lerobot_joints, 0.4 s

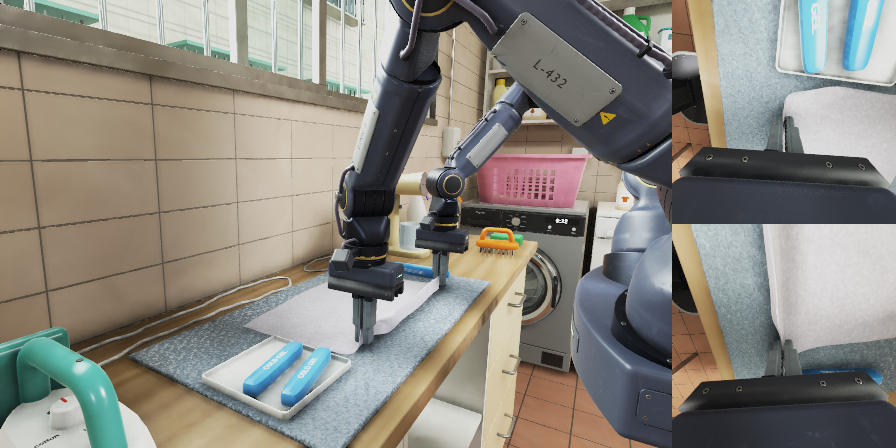R joints 17 45 20 107 -54 43 -48, 450 -206 19, 0 0 -100, 100 0 0, 3. L joints 4 48 13 103 -47 42 -46, 463 150 20, 0 -1 -100, 100 0 0, 3. Torso joints 525. Base. Camera 187 697 305, 51 -84 -17, -86 -52 1
{"right_j1.pos": 17.2, "right_j2.pos": 44.7, "right_j3.pos": 20.0, "right_j4.pos": 106.9, "right_j5.pos": -54.4, "right_j6.pos": 43.4, "right_j7.pos": -47.8, "right_grip.pos": 3, "left_j1.pos": 4.1, "left_j2.pos": 47.6, "left_j3.pos": 12.8, "left_j4.pos": 103.3, "left_j5.pos": -47.0, "left_j6.pos": 41.6, "left_j7.pos": -46.0, "left_grip.pos": 3, "t1.pos": 524.8, "forward.pos": 0.0, "left.pos": 0.0, "turn_left.pos": 0.0}

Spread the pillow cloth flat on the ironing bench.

{"right_j1.pos": 18.2, "right_j2.pos": 43.8, "right_j3.pos": 19.7, "right_j4.pos": 108.3, "right_j5.pos": -54.8, "right_j6.pos": 42.5, "right_j7.pos": -48.1, "right_grip.pos": 22, "left_j1.pos": 3.6, "left_j2.pos": 48.0, "left_j3.pos": 12.6, "left_j4.pos": 103.3, "left_j5.pos": -47.1, "left_j6.pos": 41.5, "left_j7.pos": -45.5, "left_grip.pos": 22, "t1.pos": 524.8, "forward.pos": -0.1, "left.pos": 0.0, "turn_left.pos": 0.0}
